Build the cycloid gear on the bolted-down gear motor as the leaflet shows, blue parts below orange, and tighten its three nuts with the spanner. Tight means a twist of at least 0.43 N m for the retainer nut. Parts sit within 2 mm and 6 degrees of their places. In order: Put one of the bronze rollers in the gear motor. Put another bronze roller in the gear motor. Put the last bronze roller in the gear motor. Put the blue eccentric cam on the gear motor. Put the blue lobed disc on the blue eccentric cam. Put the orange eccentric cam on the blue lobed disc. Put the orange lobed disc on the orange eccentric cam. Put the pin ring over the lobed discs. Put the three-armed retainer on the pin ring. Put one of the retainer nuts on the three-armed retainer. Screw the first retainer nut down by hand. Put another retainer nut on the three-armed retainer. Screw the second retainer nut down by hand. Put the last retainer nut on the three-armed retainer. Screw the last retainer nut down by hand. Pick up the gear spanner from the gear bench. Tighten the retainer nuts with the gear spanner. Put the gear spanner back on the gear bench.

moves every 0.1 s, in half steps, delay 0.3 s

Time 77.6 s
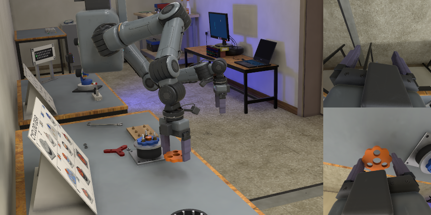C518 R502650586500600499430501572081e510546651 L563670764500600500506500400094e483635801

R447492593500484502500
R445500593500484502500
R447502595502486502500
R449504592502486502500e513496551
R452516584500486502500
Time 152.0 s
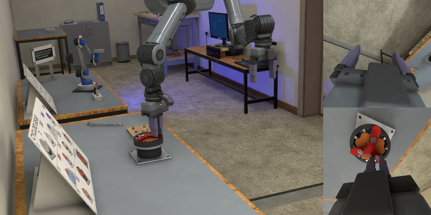C518 R488647625501600500566499575016e517532675 L595614674500600500416500446094e588579762

R484504498
R512500472
R529498465
R517492481
R500488502
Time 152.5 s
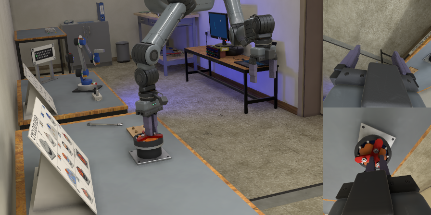C518 R482647629501600500566499575017e518532675 L595614675500600500416500446094e588579762

R491484509
R495482505
R500488500
hold
hold
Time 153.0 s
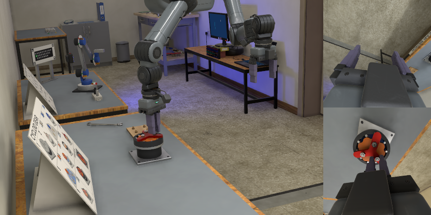C518 R484644628501600500566500575016e519530675 L595614674500600500416500446094e588579762

hold
hold
R494482511
R486468526500498500500
R473484548500492500500
R458506573500488500510
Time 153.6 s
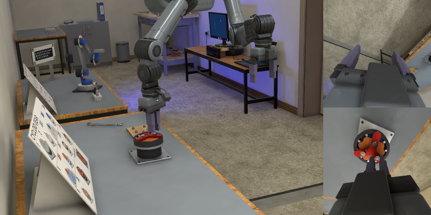C518 R485643628501600500566500575016e519530676 L595614674500600500416500446094e588579762

R450516586500488502500
R450516586500488500500e505520509
R450516586502488500500e499524506
R448516586502488500500e495528505
R450518586500488500500e493532505
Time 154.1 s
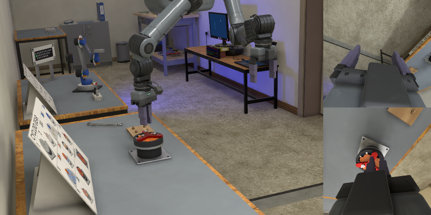C518 R475641643500600499560500580016e525530679 L595614675500600500416500446094e588579762

R448518586500488500500e488536504
R448516586500488500500e482540503
R448516586500488500500e478540501
R450516586502488502500
R450516586502488500500
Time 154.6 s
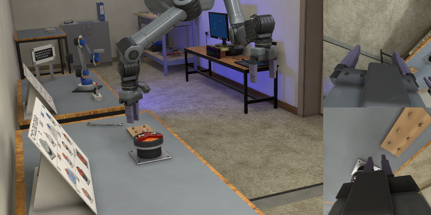C518 R461646667501600500550500587026e523538681 L595614674500600500416500446094e588580762

R450516586500488500500
R448516586500488500500
R448516586500488500500
R448516586500488500500
R450516586500488500500
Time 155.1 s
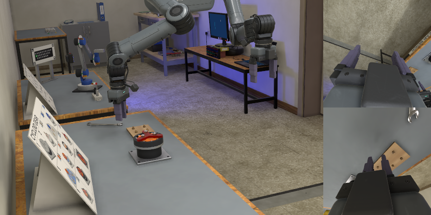C518 R447650691500600500539500592026e515551682 L595614674500600500416500446094e588579762

R450516586500488500500e434554518
R451516582500488500500e432550522
R456516575500488500500e437548527
R468520557500492500500
R479524535500496500500
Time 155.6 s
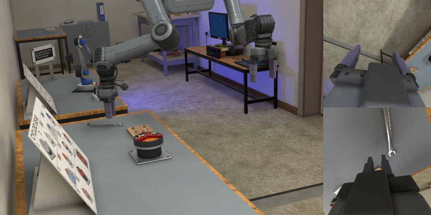C518 R433655716500600500528500596026e499567686 L595614674500600500416500446094e588579762

R492516515
hold
hold
R498516498502498500500
R497532496
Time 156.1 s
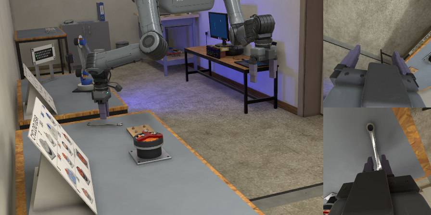C518 R425660729500600500522500598026e488576692 L595614675500600500416500446094e588579762

R500536498e517512518
R500532500e522518527
R500520500e520516525
R500508500e515510518
hold
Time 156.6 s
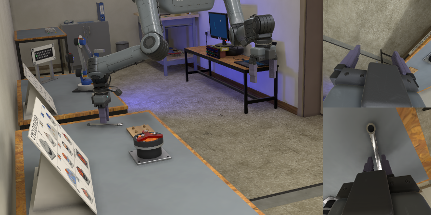C518 R425665728500600500521499598026e490577694 L595614674500600500416500446094e588579762

hold
hold
R500500500500498500474
Re508506511
hold
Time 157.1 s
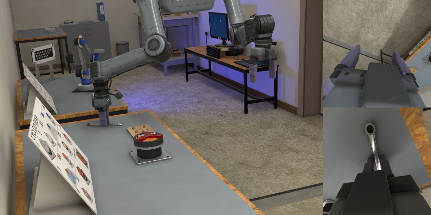C518 R425668729500600501521499598026e492580698 L595614674500600500416500446094e588579762

hold
hold
hold
hold
hold
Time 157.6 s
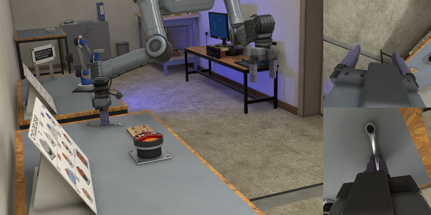C518 R425668729500600500520499598013e493580699 L595614674500600500416500446094e588579762

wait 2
R500478500
R499454496
R504436483e494484475
R511428466500500500500e487452435
R521440436502492502500e510422414
R530462415507482503500e546416429
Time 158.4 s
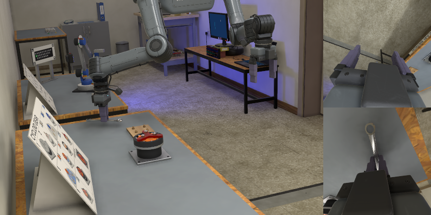C518 R425661728500600501520499598013e494580699 L595614675500600500416500446094e588579762

R535478406509480505500e569430462
R535484404509482505500
R534486402507482505500
R534486400507482505500
R534488402507482505500
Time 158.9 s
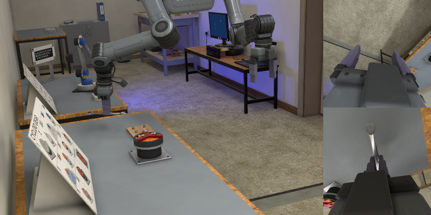C518 R432649708497600505508495600013e501563683 L595614674500600500416500446094e588579762

R532488402507482505500
R534488402507482503500
R534486402508482503500
R534486402508482503500e504470485
R534488402507484503500
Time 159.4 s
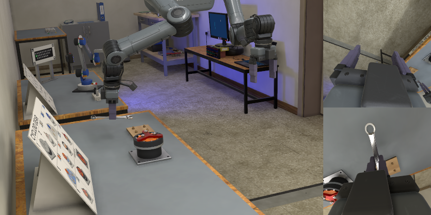C518 R441646680490599511491488599013e515552683 L595614674500600500416500446094e588579762

R532486402507484503500
R534486402508482501500
R534488402508482501500
R532488402508484501500
R531488411508484501500e450470465
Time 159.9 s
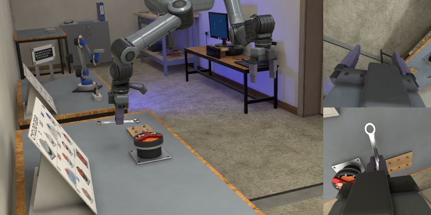C518 R451642653485597517475480595013e516545680 L595614674500600500416500446094e588579762

R527490419506484501500e444468464
R520506441502490502500e450490475
R512520468502496500500e458506488
R505518491
R502506498
